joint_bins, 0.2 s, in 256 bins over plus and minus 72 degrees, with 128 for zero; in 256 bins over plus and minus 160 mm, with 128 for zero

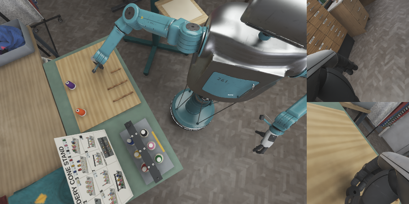R joints 111 115 -136 75 48 -58 103, 88 -788 43, 0 0 -100, -45 -89 0, 20, tips 15 29 124, 21 63 125, 4 64 125. L joints -32 53 -8 128 7 -48 48, 295 324 -14, 0 0 -100, -100 0 0, 96, tips 15 12 123, 21 -106 124, 4 -106 125. Torso joints 356. Base. Camera 506 -249 928, -29 -11 -95, -28 96 -3

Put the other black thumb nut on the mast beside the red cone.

122 133 144 135 128 119 121 12 128 128 128 128 128 128 128 128 128 128 128 128 128 128 128 128 255 128 128 128 128 128 128 128 128 128 127 128 128 128
